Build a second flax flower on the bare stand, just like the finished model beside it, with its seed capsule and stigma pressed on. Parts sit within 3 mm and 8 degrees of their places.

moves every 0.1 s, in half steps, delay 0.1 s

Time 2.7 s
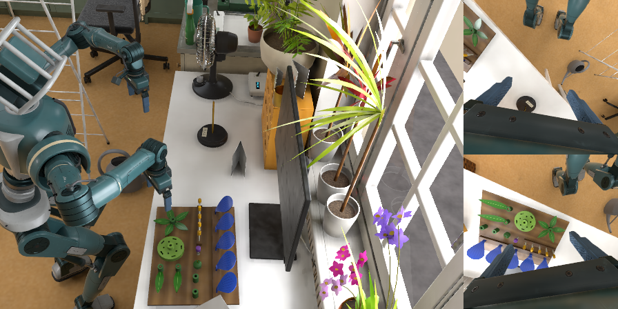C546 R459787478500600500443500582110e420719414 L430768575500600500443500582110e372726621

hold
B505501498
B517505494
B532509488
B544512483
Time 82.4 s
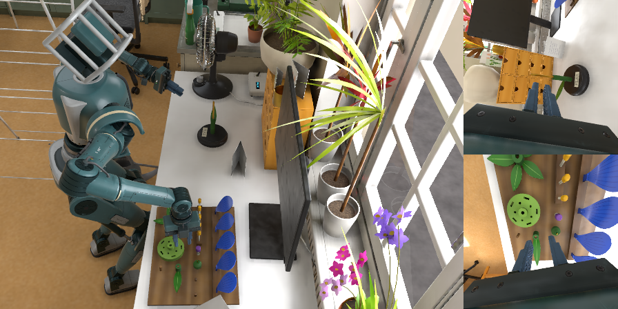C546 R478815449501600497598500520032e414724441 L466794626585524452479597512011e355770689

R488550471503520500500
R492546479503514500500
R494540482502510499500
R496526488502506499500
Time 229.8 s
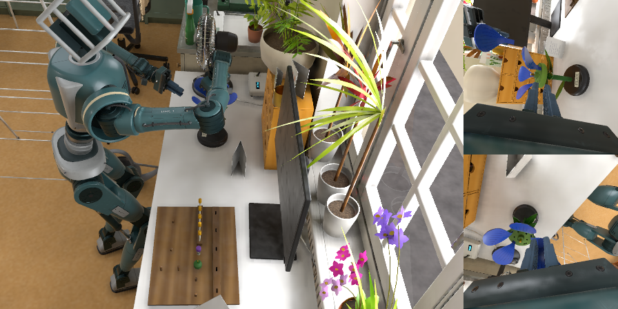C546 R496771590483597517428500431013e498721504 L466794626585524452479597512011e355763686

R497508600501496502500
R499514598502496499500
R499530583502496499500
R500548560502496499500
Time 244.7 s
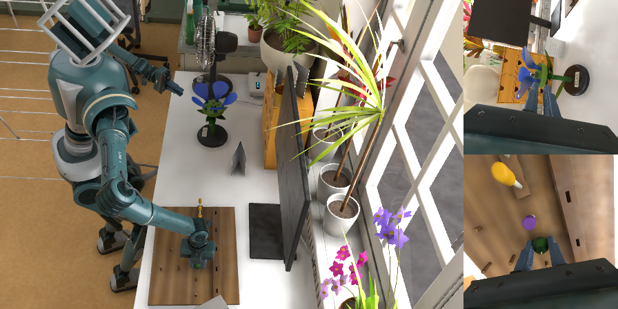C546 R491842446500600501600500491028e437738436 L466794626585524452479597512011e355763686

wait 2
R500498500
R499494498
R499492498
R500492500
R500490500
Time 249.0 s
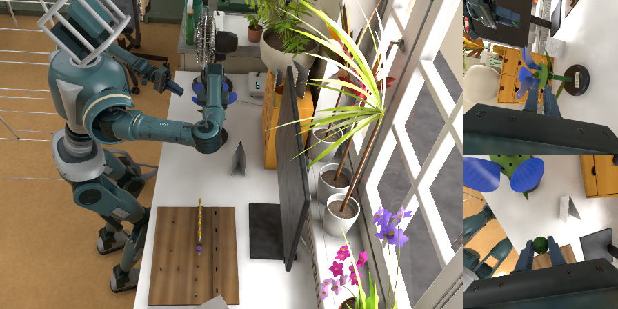C546 R499778568500600500599500484028e496731492 L466794626585524452479597512011e355764686

R500482600500502500500
R499486598
R500490597
R502496596
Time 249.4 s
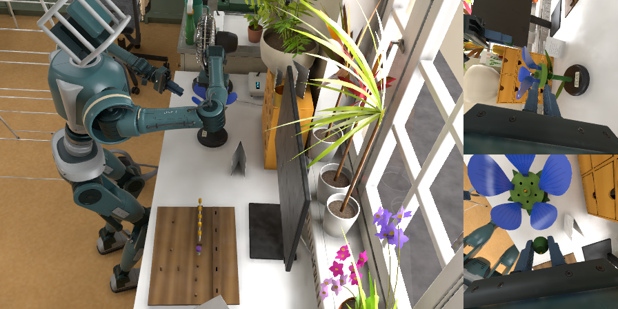C546 R498774590499600500598501482028e499728514 L466794626585524452479597512011e355764686

R502502593
R502518586502500499500
R501534572
R501548544
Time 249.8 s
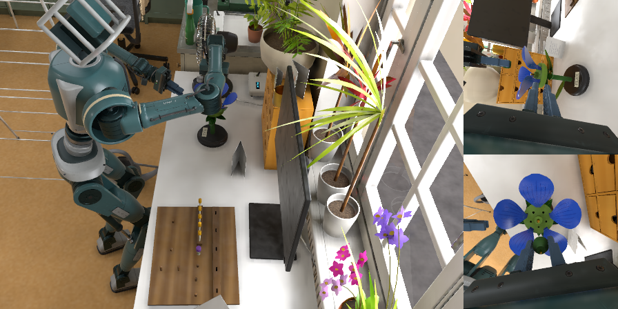C546 R499775608499600500598501482028e496728534 L466794626585524452479597512011e355764686

R502556516
R503554500502500499500
R502544499
R503530500
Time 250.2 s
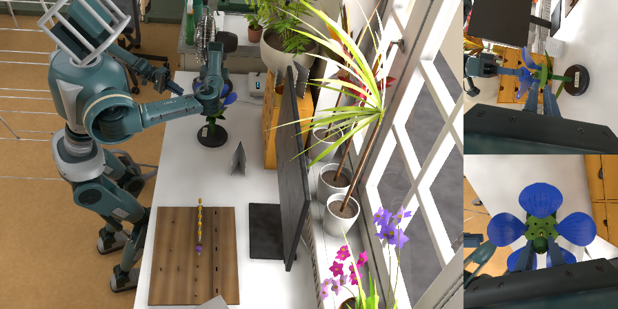C546 R499787614500600500598500482028e495733540 L466794626585524452479597512011e355764686

R503518500
R502508499
hold
R500500500
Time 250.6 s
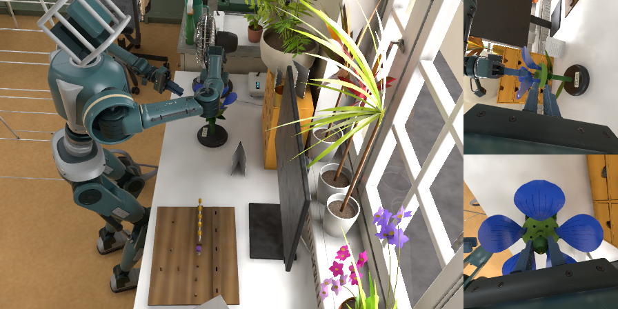C546 R499791614500600500598500482028e495736540 L466794626585524452479597512011e355764686

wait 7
R500504500
R497508500
R498510501
R501510502
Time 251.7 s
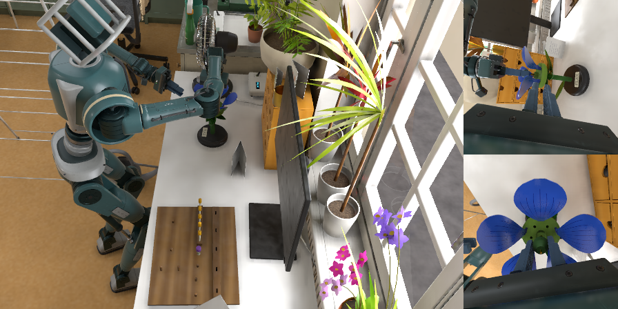C546 R499792614500600500598500482028e495736540 L466794626585524452479597512011e355764686

hold
R500504497
hold
R500502500
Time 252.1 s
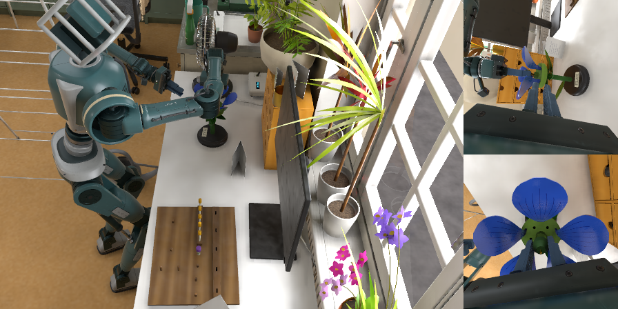C546 R499793614500600501598500482028e495737540 L466794626585524452479597512011e355764686

R501502502
hold
R500502500
R499504498
R499504498
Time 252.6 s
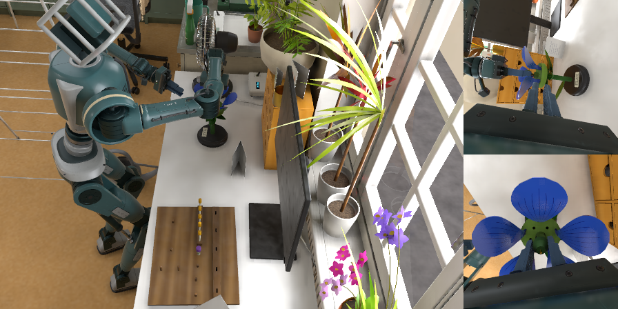C546 R499793614500600501598500482028e495737540 L466794626585524452479597512011e355764686

R502502499
R502504499
R500506500
R498506501
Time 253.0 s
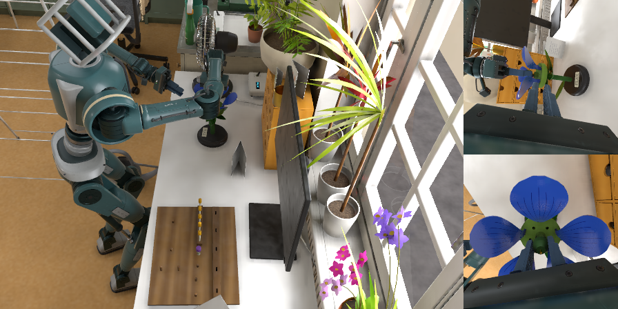C546 R499794614500600501598500482028e495738539 L466794626585524452479597512011e355764686

R498506501
R500508500
R501508502
R501508502
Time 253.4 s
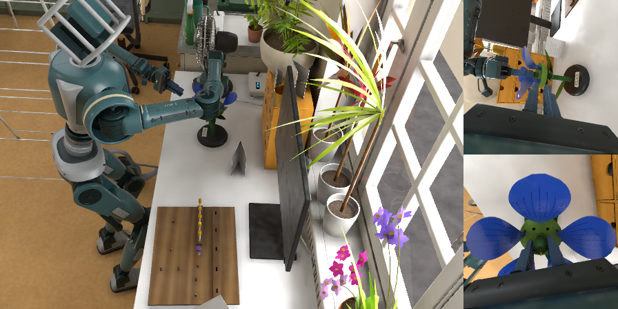C546 R499796614500600500598500482028e495738540 L466794626585524452479597512011e355764686

R500508500
hold
R500500500
hold
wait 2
